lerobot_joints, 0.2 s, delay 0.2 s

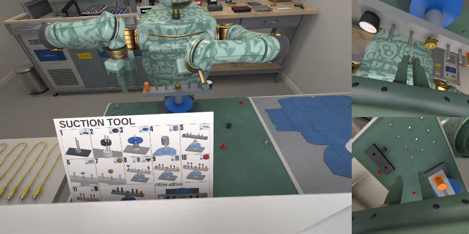R joints 131 51 -90 122 -107 121 142, 420 -203 211, 0 -1 -100, -93 36 -1, 32. L joints 115 21 -85 92 -79 126 -133, 378 36 227, -70 -13 -71, 18 -98 0, 12. Torso joints 195. Base. Camera 986 -5 577, -72 -2 -70, 2 100 -5
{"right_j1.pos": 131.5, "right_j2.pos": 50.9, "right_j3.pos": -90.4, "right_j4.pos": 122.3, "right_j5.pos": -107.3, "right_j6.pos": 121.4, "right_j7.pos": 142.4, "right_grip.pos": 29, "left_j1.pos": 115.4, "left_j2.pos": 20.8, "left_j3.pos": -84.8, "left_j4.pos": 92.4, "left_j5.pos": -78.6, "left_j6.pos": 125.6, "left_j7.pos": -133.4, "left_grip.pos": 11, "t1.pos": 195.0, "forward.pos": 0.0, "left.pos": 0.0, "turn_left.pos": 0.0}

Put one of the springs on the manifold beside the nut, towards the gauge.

{"right_j1.pos": 131.4, "right_j2.pos": 50.8, "right_j3.pos": -90.4, "right_j4.pos": 122.3, "right_j5.pos": -107.3, "right_j6.pos": 121.4, "right_j7.pos": 142.4, "right_grip.pos": 29, "left_j1.pos": 114.8, "left_j2.pos": 21.9, "left_j3.pos": -85.2, "left_j4.pos": 93.2, "left_j5.pos": -79.0, "left_j6.pos": 125.4, "left_j7.pos": -133.9, "left_grip.pos": 0, "t1.pos": 195.0, "forward.pos": 0.0, "left.pos": 0.0, "turn_left.pos": 0.0}
